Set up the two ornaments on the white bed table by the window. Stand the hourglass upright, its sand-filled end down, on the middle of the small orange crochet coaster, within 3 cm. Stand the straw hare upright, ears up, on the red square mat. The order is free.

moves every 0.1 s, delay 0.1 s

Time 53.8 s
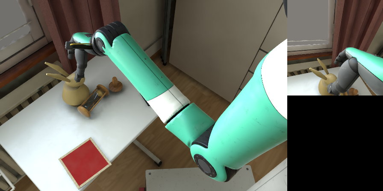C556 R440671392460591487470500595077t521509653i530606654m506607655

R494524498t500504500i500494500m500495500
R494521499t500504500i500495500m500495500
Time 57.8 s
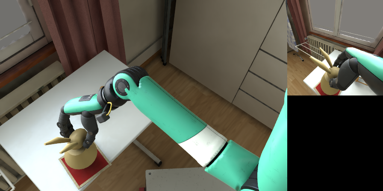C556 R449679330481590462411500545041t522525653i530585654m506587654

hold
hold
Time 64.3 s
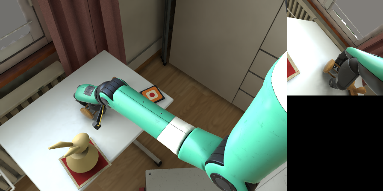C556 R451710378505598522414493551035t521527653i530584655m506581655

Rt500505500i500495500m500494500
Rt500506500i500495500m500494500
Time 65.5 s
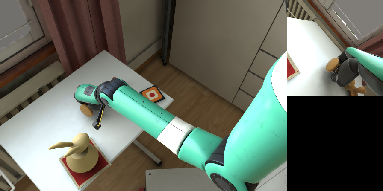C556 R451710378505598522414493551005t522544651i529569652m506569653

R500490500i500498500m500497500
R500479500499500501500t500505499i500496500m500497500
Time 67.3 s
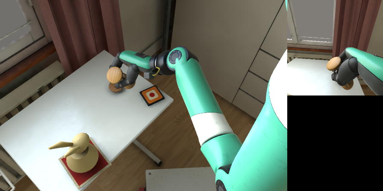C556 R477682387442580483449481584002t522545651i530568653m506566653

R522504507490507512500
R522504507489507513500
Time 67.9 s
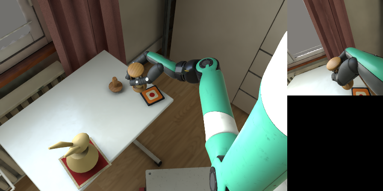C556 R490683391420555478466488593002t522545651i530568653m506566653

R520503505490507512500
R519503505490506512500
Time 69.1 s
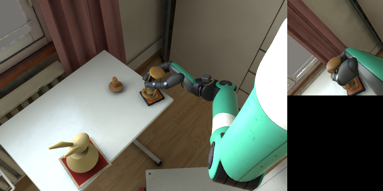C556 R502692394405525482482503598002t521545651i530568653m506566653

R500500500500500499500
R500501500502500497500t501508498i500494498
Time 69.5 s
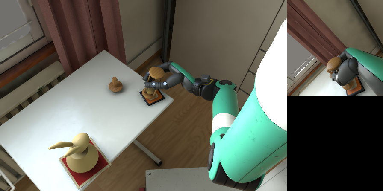C556 R502692394406530483482501598002t522545652i530568653m506566653

R500502499504500495500
R500502498504500495500
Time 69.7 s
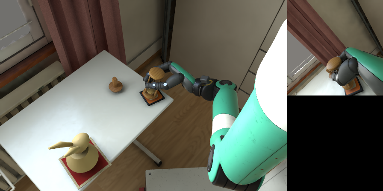C556 R502693394407533484482499598002t522545652i530568653m506566653

R501503498504500496500
R501503499504500496500
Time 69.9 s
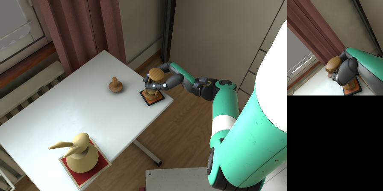C556 R502694393408537485482496598002t522545652i530568653m506566653

R501502499504500495500
R500503499503500496500
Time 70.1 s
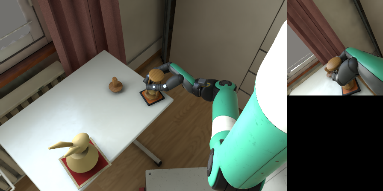C556 R503694393410541486482494598002t522545652i530568653m506566653

R500504499502500498500
hold
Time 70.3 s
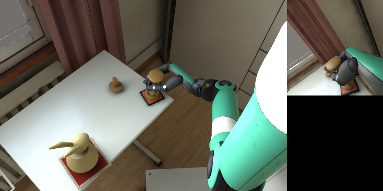C556 R503695393410542487482492598002t522545652i530568653m506566653

hold
R500501500
hold
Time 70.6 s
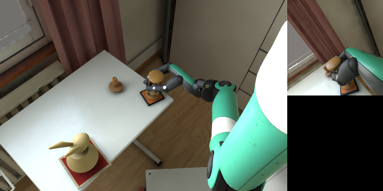C556 R503696393410542487482492598002t522545652i530568653m506566653

Rt500506498i499496498
Rt500502500i500498500m500499500
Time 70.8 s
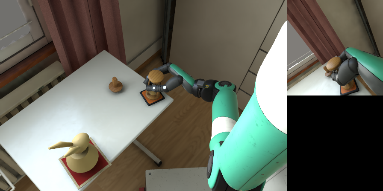C556 R503696393410542487482492598002t522545652i530568653m506566653

Rt500499500i500501500m500501500
Rt500499500i500501500m500502500
Rt500498500i500502500m500503500
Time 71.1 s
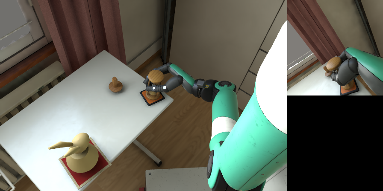C556 R503696393410543487482492598004t522543652i530570653m506567653

Rt500498500i500502500m500503500
Rt500494500i500507500m500507500
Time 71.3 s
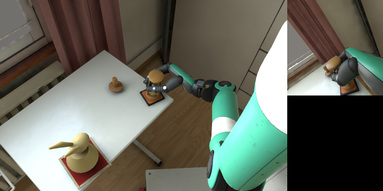C556 R503696393410542487482492598006t522543652i530571653m506569653

Rt500487501i500513501m500515501
Rt500482501i500518501m500515501
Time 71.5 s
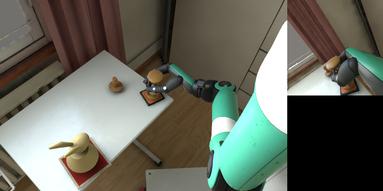C556 R503696393410542487482492598013t522540652i530574653m506573653

Rt500480501i500519501m500517501
Rt500480500i500519500m500518500
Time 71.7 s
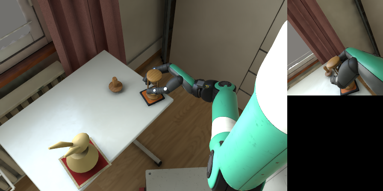C556 R503696393410542487482492598037t522528653i530586654m506584654

Rt500480500i500519500m500519500
Rt500487500i500514500m500517500
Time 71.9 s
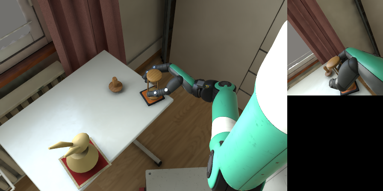C556 R503696393410542487482492598061t522516653i530598655m506595654

Rt500494500
hold
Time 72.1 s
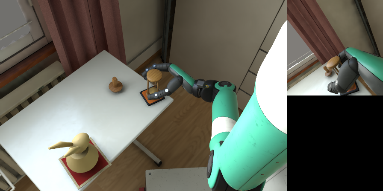C556 R503696393410542487482492598080t522507653i530608655m506606654

hold
R501498500
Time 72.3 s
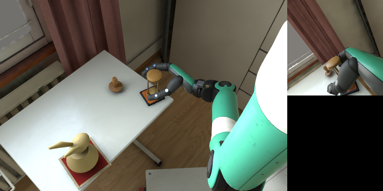C556 R503696393410542487482492598082t522506653i530609655m506609654

R506491501
R511482503
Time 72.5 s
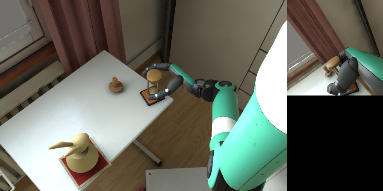C556 R504693394410542487482492598082t522506653i530609655m506609654

R515472505
R516466505
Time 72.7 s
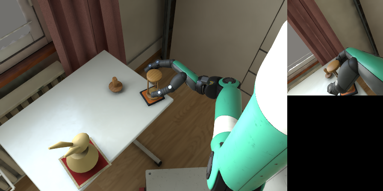C556 R508686395410543487482492598082t522506653i530609655m506609654

R515463504
R511462503
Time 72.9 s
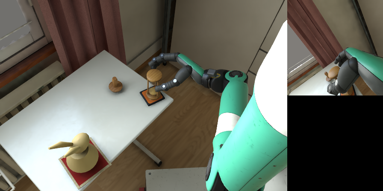C556 R510680395411543487482492598082t522506653i530609655m506609654

R507464502
R503468501
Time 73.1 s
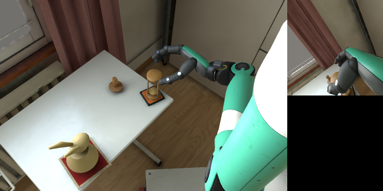C556 R512670396411543487482492598082t522506653i530609655m506609654

R501472501
R500477501
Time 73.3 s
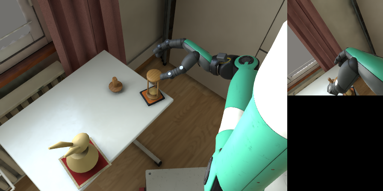C556 R513664396411543487482492598082t522506653i530609655m506609654

R500487500
hold
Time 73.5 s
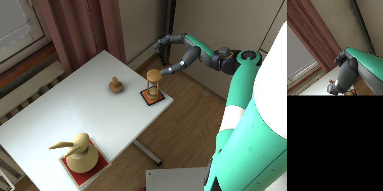C556 R512662396411543487482492598082t522506653i530609655m506609654

hold
hold
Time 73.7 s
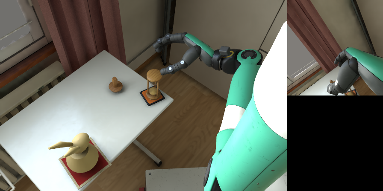C556 R512662396410542487482492598082t522506653i530609655m506609654

hold
hold
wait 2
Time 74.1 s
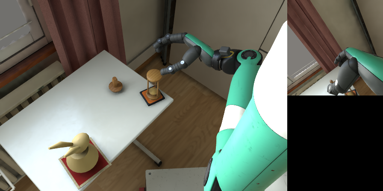C556 R512662396410542487482492598082t522506653i530609655m506609654

hold
hold
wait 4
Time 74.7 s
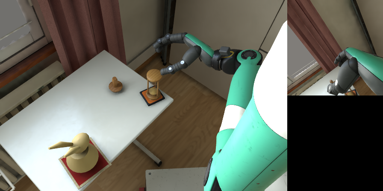C556 R512662396410542487482492598082t522506653i530609655m506609654

hold
hold
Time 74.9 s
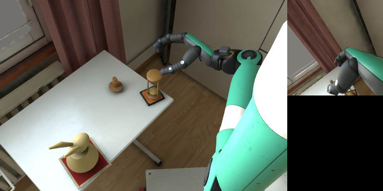C556 R512662396410542487482492598082t522506653i530609655m506609654

done
